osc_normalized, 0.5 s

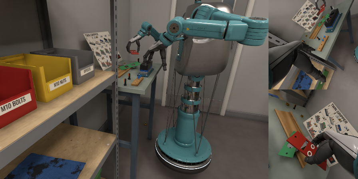R 479 -178 978, 0 0 -100, 96 28 0, 52, tips 15 13 124, 24 80 126, 7 80 125. L 289 378 1003, 0 0 -100, -80 60 0, 96, tips 15 12 123, 24 -106 124, 6 -106 125. Base. Camera 289 1226 1210, 11 -92 -37, -99 -13 3

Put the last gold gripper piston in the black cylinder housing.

[0.000, 0.000, 0.000, 0.000, 0.000, 0.000, 0.22, 0.000, 0.000, 0.000, 0.000, 0.000, 0.000, 0.000, 0.000, 0.000, 0.026, 0.008, 0.009, -0.002, 0.076, 0.072, -1.00, 0.000, 0.000, 0.000, 0.000, 0.000, 0.000, 0.000, 0.000, 0.000, 0.000, 0.000, 0.000]
